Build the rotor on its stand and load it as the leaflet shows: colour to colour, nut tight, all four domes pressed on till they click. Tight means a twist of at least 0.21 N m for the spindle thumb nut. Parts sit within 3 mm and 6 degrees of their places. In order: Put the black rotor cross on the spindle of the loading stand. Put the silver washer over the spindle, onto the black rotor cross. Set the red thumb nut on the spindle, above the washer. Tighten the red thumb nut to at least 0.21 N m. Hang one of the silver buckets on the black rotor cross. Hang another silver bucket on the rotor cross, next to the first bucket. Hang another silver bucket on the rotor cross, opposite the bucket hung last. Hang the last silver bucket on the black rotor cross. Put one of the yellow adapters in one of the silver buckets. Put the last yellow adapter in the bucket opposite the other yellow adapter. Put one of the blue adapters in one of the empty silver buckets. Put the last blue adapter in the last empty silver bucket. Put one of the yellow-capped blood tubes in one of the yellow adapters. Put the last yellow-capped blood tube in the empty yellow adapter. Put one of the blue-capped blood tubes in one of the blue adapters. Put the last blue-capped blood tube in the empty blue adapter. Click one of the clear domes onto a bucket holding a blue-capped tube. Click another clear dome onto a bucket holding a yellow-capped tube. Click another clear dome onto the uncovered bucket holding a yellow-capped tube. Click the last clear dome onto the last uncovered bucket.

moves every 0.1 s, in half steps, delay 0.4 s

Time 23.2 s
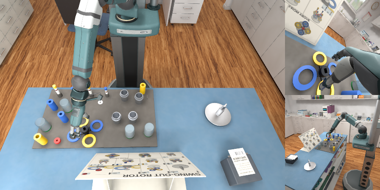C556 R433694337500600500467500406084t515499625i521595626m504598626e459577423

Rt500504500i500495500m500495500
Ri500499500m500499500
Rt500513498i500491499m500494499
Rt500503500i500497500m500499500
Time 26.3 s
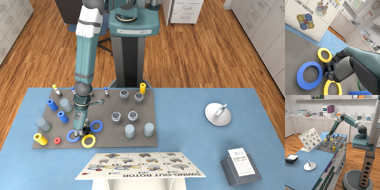C556 R434703337500600500467500406030t515524624i521569625m504570624e458584420

R500470500
R498486500
hold
hold
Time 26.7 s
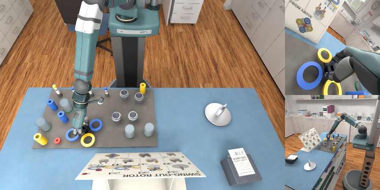C556 R434698337500600500467500406030t515524624i521569625m503569625e459580421

R508468501500498500500
R518436502
R545422508500492500500
R573430511502488500500
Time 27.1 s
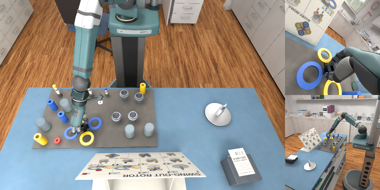C556 R434694337500600500467500406030t515524624i521569625m503569625e459577423

R594450514502484500500
R606468515500482500500
R612482516500482500500
R614490516500480500500
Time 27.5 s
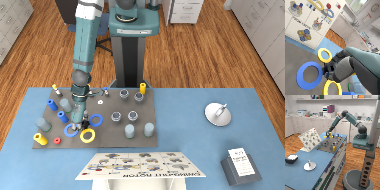C556 R438684338500600500470499405030t515524624i521569625m503569625e463569426

R614494516502480500500
R616496516502480500500
R616496516500480500500
R616496518500478500500
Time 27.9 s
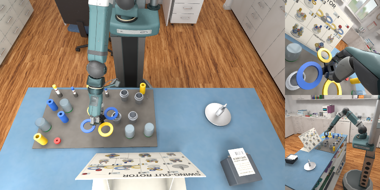C556 R460676341500600500482500402030t515524624i521569625m503569625e472561431

R614494518500478500500
R614494516500480500500
R616494518500480498500
R616494518500478500500
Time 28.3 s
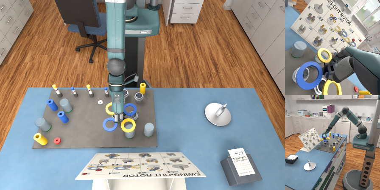C556 R484675344500600500498500400030t515524624i521569625m503569625e482558432

R616494518500478500500
R614496518500480500500
R614496518500480500500
R616494518500480500500
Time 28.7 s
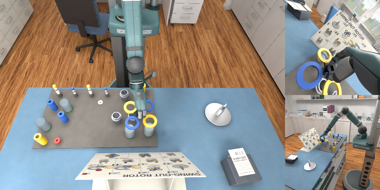C556 R508674347500600500514500401030t515524624i521569625m503569625e492557434

R616494518500480500500
R614494518500480500500
R614494518500480500500
R614494520500480498500
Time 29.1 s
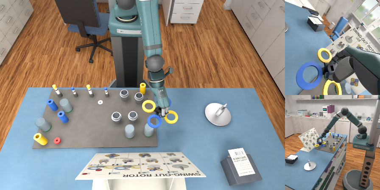C556 R532674350499600500530500405030t515524624i521569625m503569625e502557435

R614496520500482498500
R612494518500482498500
R612494518500482500500t502530489m501490497
R612494520500482500500
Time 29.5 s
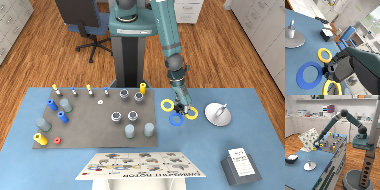C556 R556673354499600500545501410030t515524624i521569625m503569625e512561436

R614494520498484498500
R612494518498484498500
R610496518500484498500
R606500517500486498500
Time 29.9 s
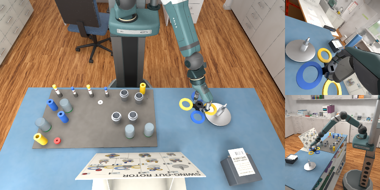C556 R580672357499600500557501418030t515524624i521569625m503569625e522566437

R582508515500490498500
R553514511500494498500
R527508506498496498500
hold
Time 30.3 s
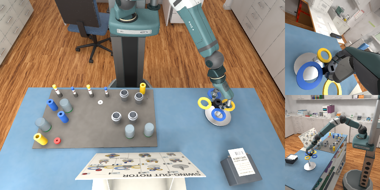C556 R605672361499600500566501425030t515524624i521569625m504570625e533575438

hold
hold
hold
R498516500
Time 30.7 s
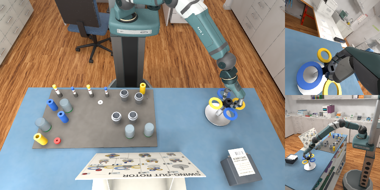C556 R618674363499600500571500429030t515524624i521569625m504570625e539584438

R498534500
R500534500
R500524500
hold
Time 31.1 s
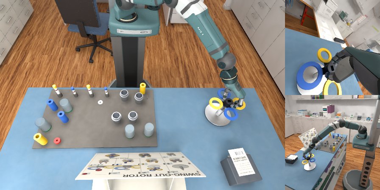C556 R618674363500600499571499429030t515524624i521569625m504570625e539584438

R498502500
hold
hold
R498510500
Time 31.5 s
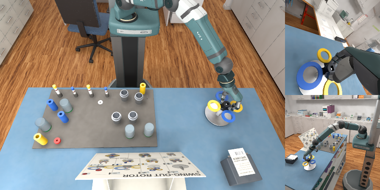C556 R618681363500600499571500429030t514524624i521569625m504570625e540587437

R498524502
R500526502
R500518500
R500508502496492504500
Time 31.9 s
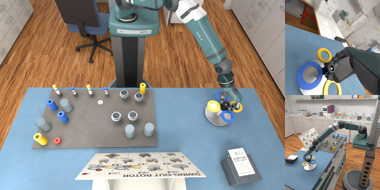C556 R618681363500600499571500429030t514524624i521569625m504570625e540588437

R500502502491484509500
R500500502491482509500
R500500502491484507500
R500500502494490505500
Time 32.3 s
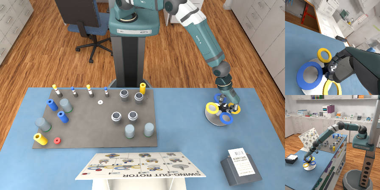C556 R618686363499600499571500430030t514524624i521569625m504570625e541591436

hold
hold
R500500500504504498500
R500500500506510495500
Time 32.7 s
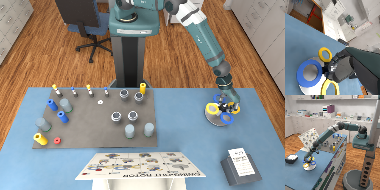C556 R618686363494599492579499439030t516524624i521569625m504569625e541591436

R500500500506510495500
R500500500506510495500
hold
hold
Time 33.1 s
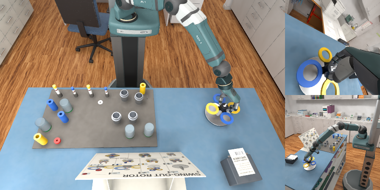C556 R618686363495600493578500437030t516524624i521569625m504569625e541591436

R498500500502502500500
R498500498502504498500
R498500500502504498500
hold
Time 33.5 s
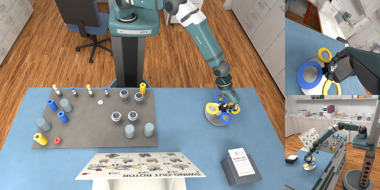C556 R618686363497600497574500433030t515524624i521569625m504569625e541591436

R500500500t502529490m501489496
hold
Rt501522493i500484495m501492497
Rt500508498i500495499m500497499
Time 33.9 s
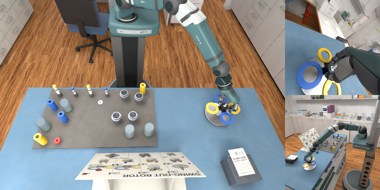C556 R618686363499600498572499431030t515524624i521569625m504569625e541591436

Rt500499500i500501500m500501500
Rt500497500i499503500m500503500
Rt500496500i499505500m500505500
Rt501490500i500512500m500511500
Ri500509500m500508500
Rt501495500i501505500
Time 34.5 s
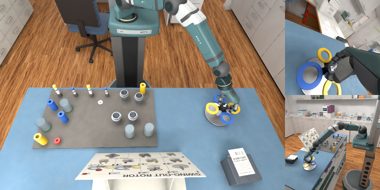C556 R618686363499600498572500431032t514523624i521569625m504570625e541591436

hold
hold
R500494500
R498468500
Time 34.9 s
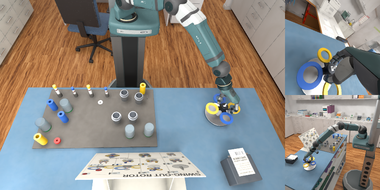C556 R618687363498600498572500431051t515514624i521580625m504580625e541591436

R494438501
R480414502502502500500
R464406503502504500500
R438418506502508500500
R416436508504512502500
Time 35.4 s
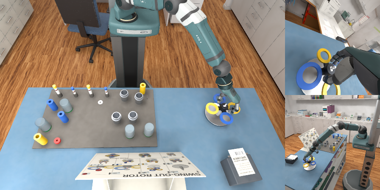C556 R618684363498600498572500431053t515513624i521581625m504581625e541589437

R401464511504514502500
R392488510504516502500
R390504510504516502500
R388512510504516502500
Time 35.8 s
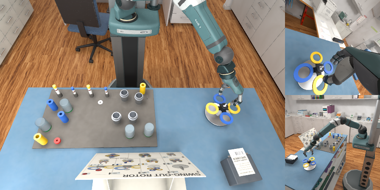C556 R610666364499600498570500428053t515513624i521581625m504581625e534573440

R386516510504518502500
R388516508504520502500
R388516508504520500500
R388516508504520502500
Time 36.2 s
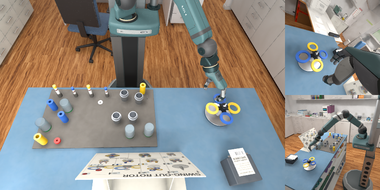C556 R588661366499600501562501421053t515513624i521581625m504581625e523559444

R388516510504520502500
R386516508504522500500
R386516508504524500500
R386516508504524500500
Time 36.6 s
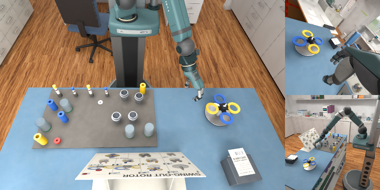C556 R564665369500600504550503413053t515513624i521581625m504581625e513552447

R386514508504524500500
R386514508504526500500
R386516508504526500500
R384516510504526500500
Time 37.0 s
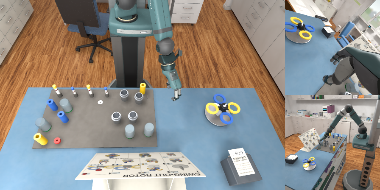C556 R541668372501600506535505406053t515513624i521581625m504581625e504548448

R384516510504528500500
R384516510504528500500
R384514508502530500500
R382514509502530500500
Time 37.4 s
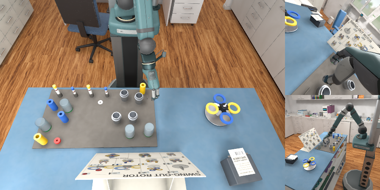C556 R518671375504600508516508402053t515513624i521581625m504581625e495546448

R382516511502530500500
R382516511502530500500
R382516511502530498500
R384516510502532498500
